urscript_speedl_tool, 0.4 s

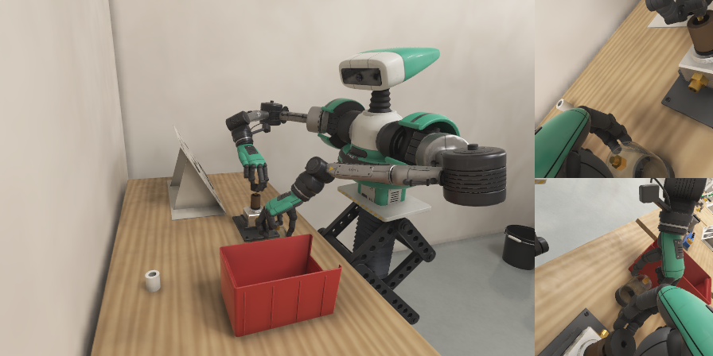R -21 358 947, 1 100 1, 52 0 -85, 28, tips 14 25 124, 24 68 125, 6 70 125, -10 43 56, -22 42 51. L 46 429 768, 1 100 0, 100 -1 -7, 48, tips 15 -15 125, 24 -78 126, 6 -78 125, -10 -43 56, -22 -42 51. Base. Camera 511, 1 33 94, 100 -4 0

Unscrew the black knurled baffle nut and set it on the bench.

speedl(in_tool([0.169, -0.019, 0.012, 0.00, -0.01, 0.15]), a=5) # right
rq_move(220) # right
set_thumb([0.000, -0.004, 0.002]) # right
set_index([0.001, 0.001, 0.000]) # right
set_middle([0.001, -0.002, 0.000]) # right
set_ring([0.000, 0.000, 0.000]) # right
set_little([0.000, 0.000, 0.000]) # right
speedl(in_tool([0.000, 0.000, 0.000, 0.00, 0.00, 0.00]), a=5) # left
rq_move(106) # left
set_thumb([-0.001, 0.014, 0.000]) # left
set_index([0.001, -0.012, 0.000]) # left
set_middle([0.001, -0.014, 0.001]) # left
set_ring([0.000, 0.000, 0.000]) # left
set_little([0.000, 0.000, 0.000]) # left
set_base([0.000, 0.000, 0.000])
